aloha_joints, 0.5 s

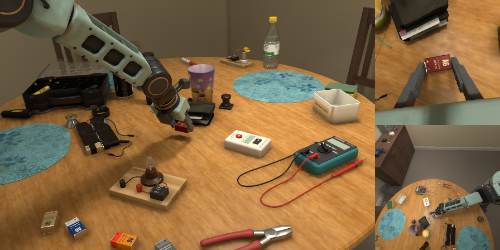R joints 13 79 -15 54 -135 -20 -37, 818 -265 783, 52 -12 -85, -23 -97 -1, 47. Torso joints 189. Camera -15 -540 1244, 85 26 -46, 27 -96 -6
[0.229, 1.376, -0.255, 0.945, -2.352, -0.342, -0.654, 0.59, 0.189]

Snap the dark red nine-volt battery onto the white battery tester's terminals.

[-0.053, 1.342, -0.594, 1.181, -2.229, -0.293, -0.134, 0.47, 0.189]
